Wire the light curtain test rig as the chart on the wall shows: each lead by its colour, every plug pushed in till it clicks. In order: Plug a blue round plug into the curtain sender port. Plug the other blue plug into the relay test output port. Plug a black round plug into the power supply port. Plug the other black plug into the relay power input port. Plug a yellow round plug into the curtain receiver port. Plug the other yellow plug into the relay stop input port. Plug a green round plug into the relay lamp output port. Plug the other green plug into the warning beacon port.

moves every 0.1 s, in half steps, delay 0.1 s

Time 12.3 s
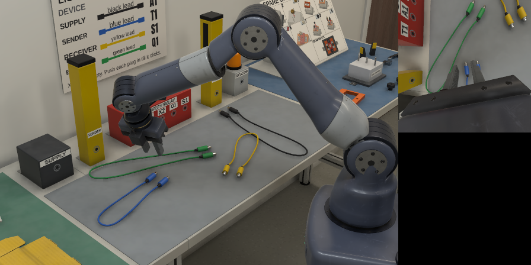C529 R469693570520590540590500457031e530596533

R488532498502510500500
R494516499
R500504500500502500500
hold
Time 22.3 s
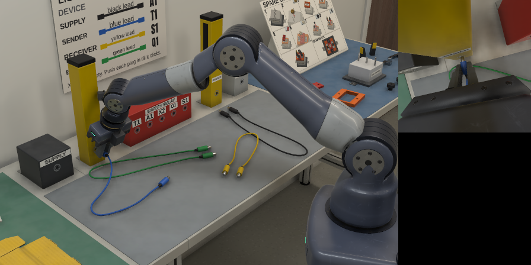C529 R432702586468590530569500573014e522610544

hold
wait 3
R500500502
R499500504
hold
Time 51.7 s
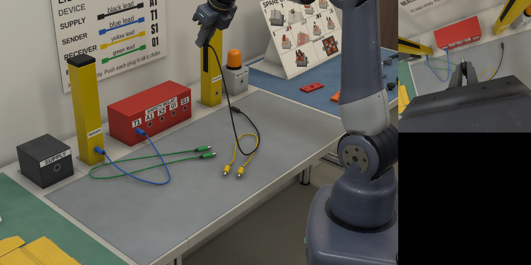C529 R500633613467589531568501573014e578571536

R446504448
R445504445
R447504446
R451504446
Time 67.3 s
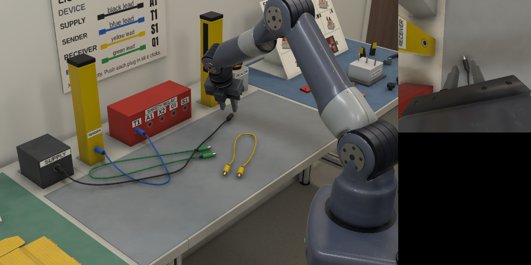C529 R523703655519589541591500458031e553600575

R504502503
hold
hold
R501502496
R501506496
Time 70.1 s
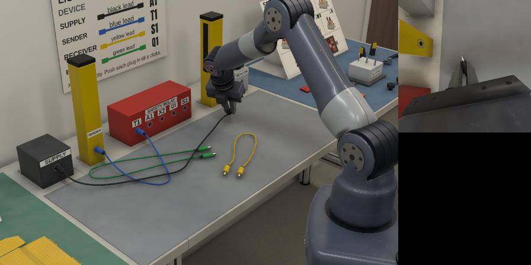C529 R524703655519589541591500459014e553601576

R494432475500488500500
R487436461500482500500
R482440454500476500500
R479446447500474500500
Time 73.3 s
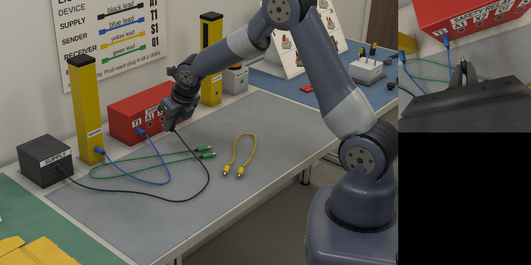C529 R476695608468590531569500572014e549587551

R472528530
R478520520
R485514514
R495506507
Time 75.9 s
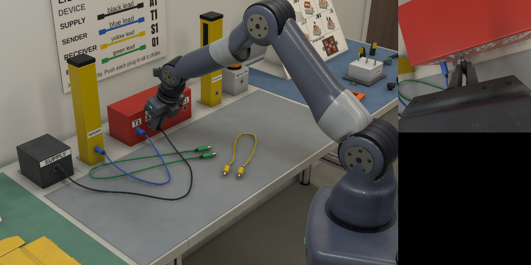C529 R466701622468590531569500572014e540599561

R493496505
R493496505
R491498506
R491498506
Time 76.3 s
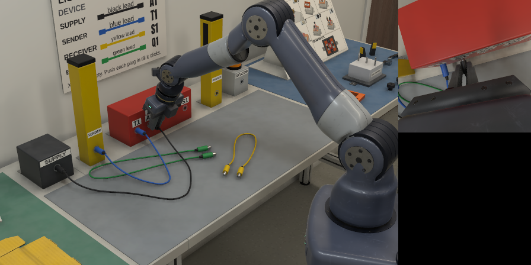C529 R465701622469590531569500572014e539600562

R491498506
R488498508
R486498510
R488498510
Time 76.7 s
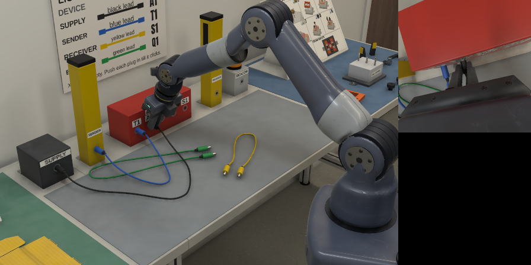C529 R465701623469590531569499572014e538601562

hold
hold
R491498504
R495496503
R498496500
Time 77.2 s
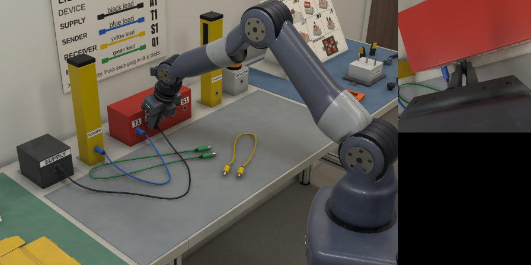C529 R464701623469590531569499572014e538602563

hold
R500496498
hold
hold
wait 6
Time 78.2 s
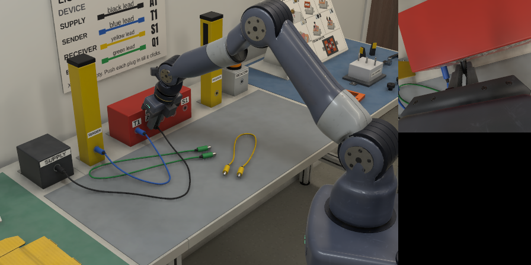C529 R464701623468590531569500572014e539601562

R503496496
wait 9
R502498498
hold
hold
hold
R502498498500500500517
hold
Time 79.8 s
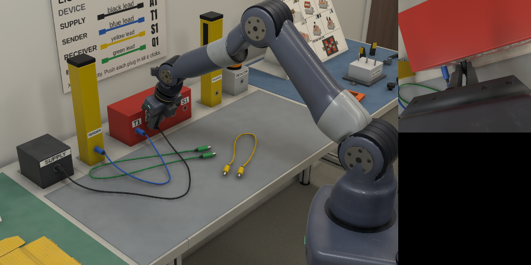C529 R464701623468589531569500572014e539601562

hold
hold
hold
hold
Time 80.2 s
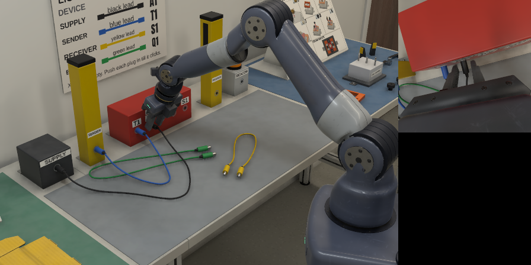C529 R464701623468589531569500572031e539601562

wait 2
R507486493
R515470484
R527460474500498502500
R538458468500494502500
R547464464500484500500
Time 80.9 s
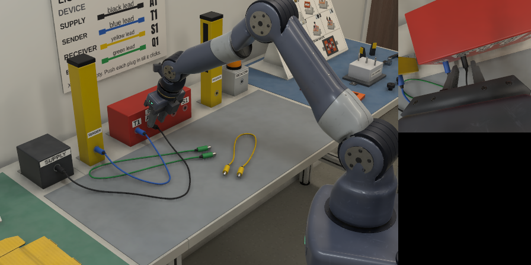C529 R466697621468589531569500572031e542596559

R550476460500474500500
R545484463500468500500
R536490472500466500500
R529492477498466500500
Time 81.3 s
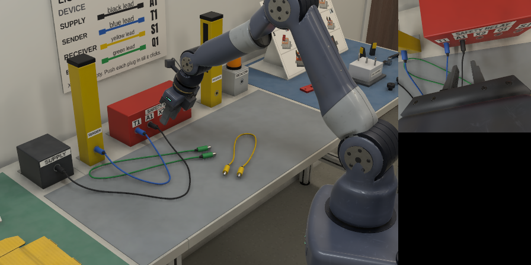C529 R477690612462589525556500583031e551587555

R524494480498466500500
R524494482500466500500
R524494482500466500500
R523494484500466500500
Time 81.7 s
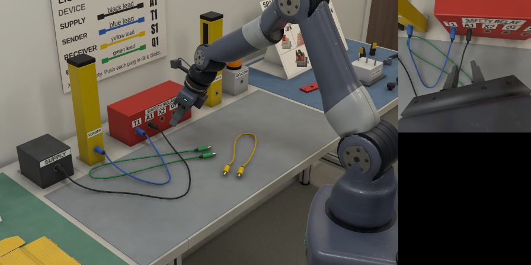C529 R483689608457589514532501595031e556584554

R524496482500466500500
R524496482500466500500
R524498482500466500500
R524500482500466500500
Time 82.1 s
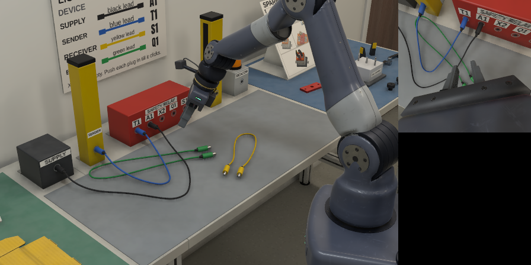C529 R487688605455589504511500599031e560583555

R524500480500466500500
R526498478500466500500
R529500477500466500500
R529502477500466500500
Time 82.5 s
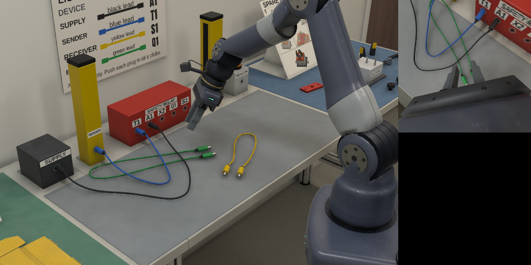C529 R493688600455589491481500598031e562582556

R527504474500468500500
R529506473500468500500
R529508473500466500500
R527508474500466500500
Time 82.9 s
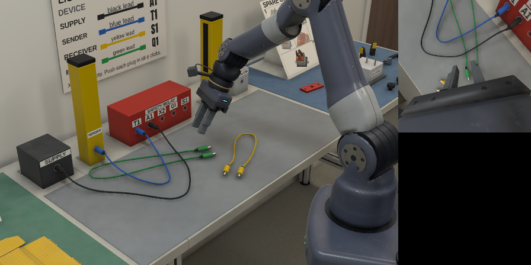C529 R499689594459589481457500590031e564582556

R527512474500466498500
R529514473500466498500
R527514472498466500500
R527516474498466500500
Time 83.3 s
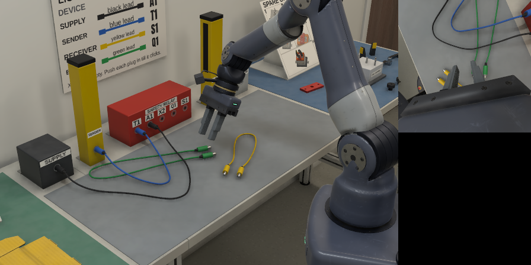C529 R505692589465589471436500577031e564582557

R529520475500466500500
R529520475500466500500
R527520476500466500500
R527522476500466500500
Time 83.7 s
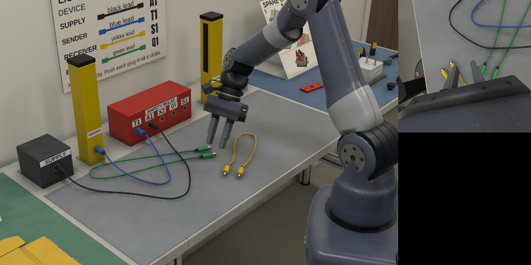C529 R511696583474589462418500557031e563583559

R525524476500468500500
R522520480500470500500
R517516483500476500500
R513512486500482500500
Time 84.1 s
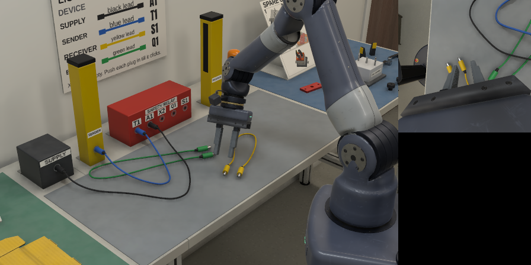C529 R516701579484589457407500536031e561585560

R510510490500488498500
R505506495500494500500
R502502498500498500500
hold
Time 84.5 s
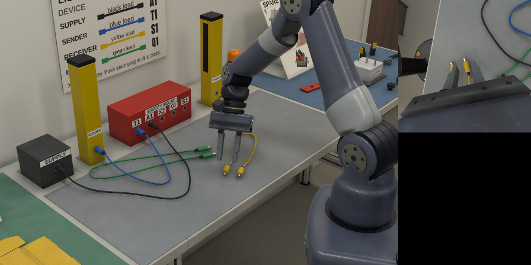C529 R518703577488589456404500526031e560586561

R500498500
hold
hold
R500502500
R500508498
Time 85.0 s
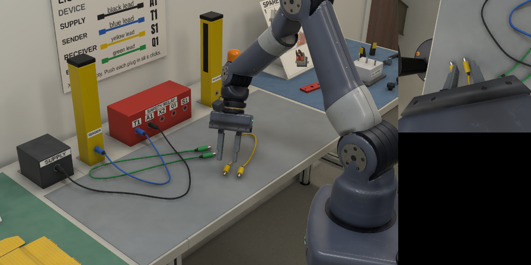C529 R518703577488589456404501526031e559586561

R500512498500498500500
R500516498
R500518500
R502520498
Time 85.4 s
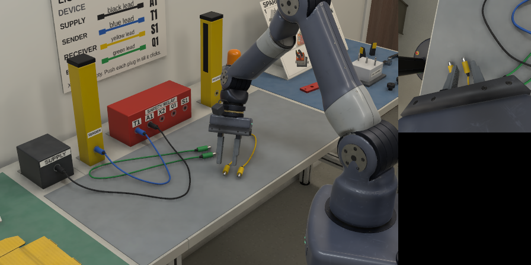C529 R518706576489589456403501526031e558587562

R500518500
R500514500
R500510498
R500508498
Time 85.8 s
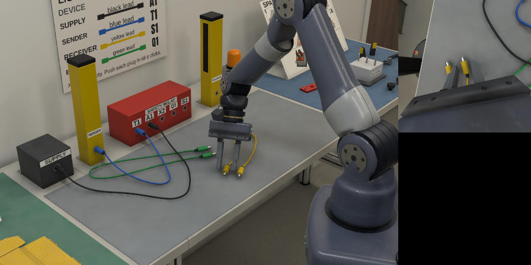C529 R518710576489589456403501525031e557589564

R500504498
hold
hold
R502498500500498500469
hold
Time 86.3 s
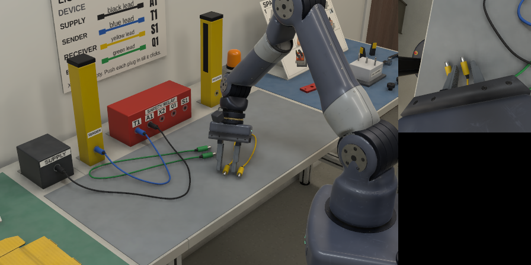C529 R518711576489589456403501526031e556590564

hold
hold
hold
hold
R500486500
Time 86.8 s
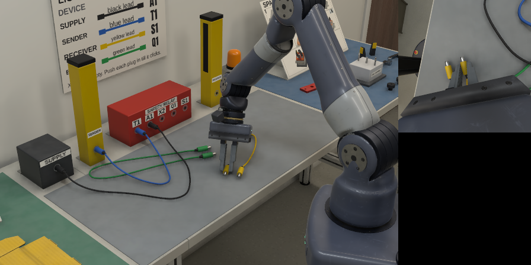C529 R518711576489589456403501525014e556590564

R500472500
R502458498502502500500
R504446501500504500500
R511442520500512500500
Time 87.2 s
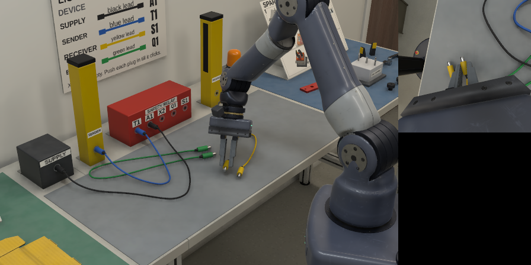C529 R518705576489589456403500525014e558587562

R519448542500522500500
R525456553500530500500
R525466555500532500500
R522476559500532500500
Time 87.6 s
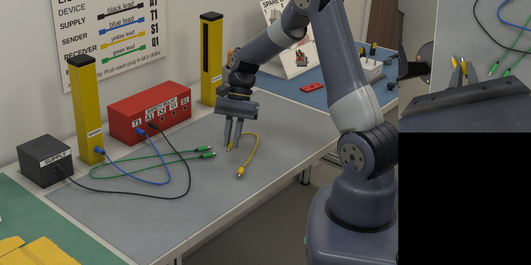C529 R521694584482589458408500540014e566582559

R518486558500532500500
R514490555500534500500
R513490553500534500500
R511492553500532500500
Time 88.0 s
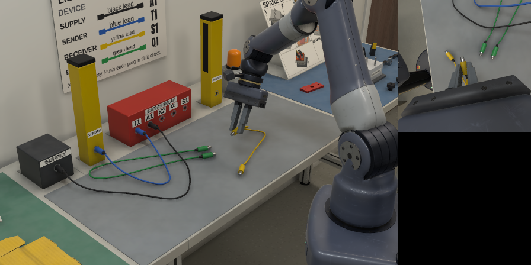C529 R525691595474589463419500558014e571582562

R509492554500532500500
R509494552500534500500
R509492554502534500500
R509494552502532500500
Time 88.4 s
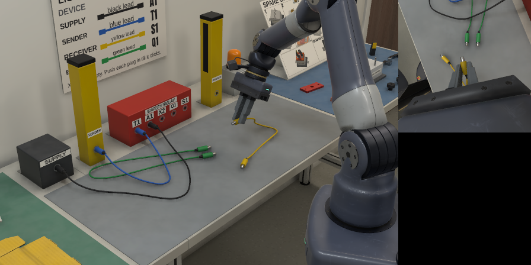C529 R527689608464589471439501579014e574583565

R511494551502532500500
R511496551500534500500
R509496552500534500500
R507498550500532500500
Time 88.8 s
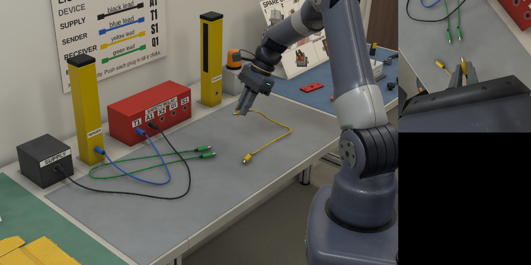C529 R529688620458589482460500592014e577584568

R510498548500534500500
R508496548502534500500
R508496546502534500500
R506498544500532500500
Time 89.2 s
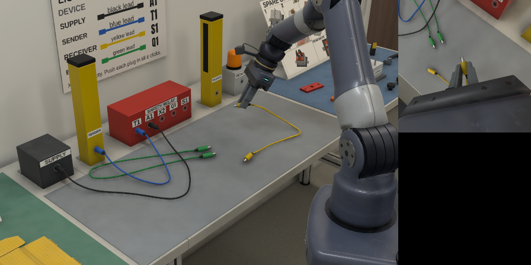C529 R531687631455589493485500599014e578585570

R508500544500532500500
R507504542500534500500
R503506541500534500500
R499510538500532498500
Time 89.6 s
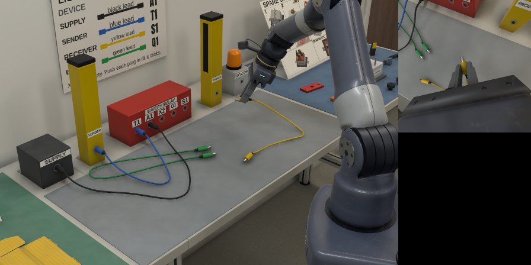C529 R532688641454589504510501600014e579587572

R500512536502532498500
R497514538502534500500
R493514539500534500500
R490518543500534500500
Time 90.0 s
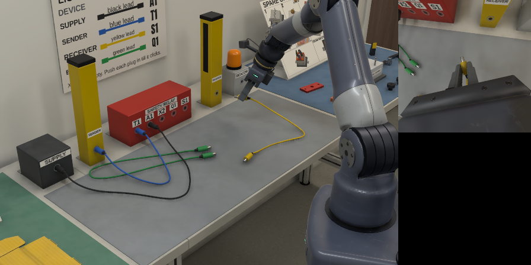C529 R532690649457589515534500594014e577589575

R486522544502532500500
R481526549502532500500
R474528552500530500500
R470526545500524500500
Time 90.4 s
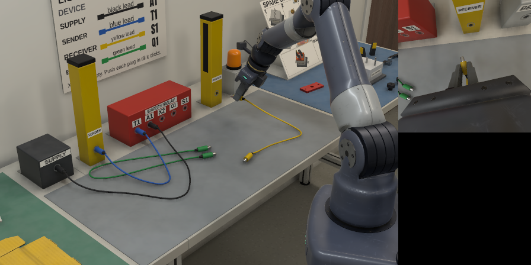C529 R529695658462589524554500584014e573594580

R469520535502516500500
R475512524502510500500
R483510517500508500500
R493504507
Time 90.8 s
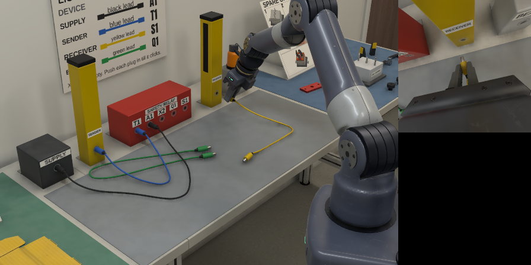C529 R523700667466589530567500575014e568601585

R498500502
hold
hold
hold
hold
